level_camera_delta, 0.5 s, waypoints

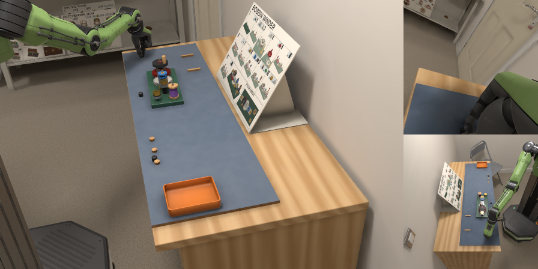R -297 755 1772, 0 100 0, 25 0 97, 3, tips 15 33 124, 16 59 125, 6 44 72, -10 40 64. Base. Camera 780, -4 55 83, 100 6 0

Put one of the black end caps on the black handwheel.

R508472483500502500497t501513496i502488496m500500495r500501496 B500500500
